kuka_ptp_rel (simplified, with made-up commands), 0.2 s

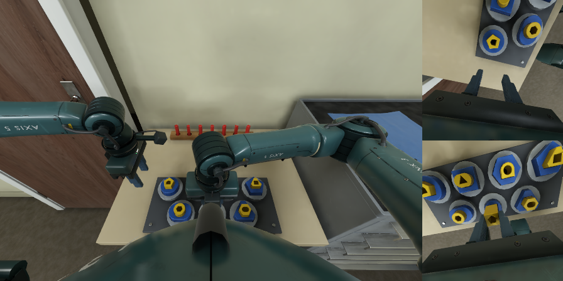R joints 74 16 -88 122 -105 96 104, 284 -3 94, 1 0 -100, 2 -100 0, 27. L joints 101 55 -109 128 -91 78 -18, 353 200 120, 0 0 -100, -100 -1 0, 43. Torso joints 384. Base. Head 0 46. Camera 110 0 513, 70 0 -72, 0 -100 0

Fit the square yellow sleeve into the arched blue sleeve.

R: PTP_REL {A1 -0.36, A2 -0.10, A3 -0.45, A4 0.17, A5 -0.63, A6 -0.13, A7 1.11}
R: GRIP(1.1)
L: PTP_REL {A1 0.01, A2 -0.01, A3 0.01, A4 0.04, A5 -0.01, A6 0.01, A7 0.05}
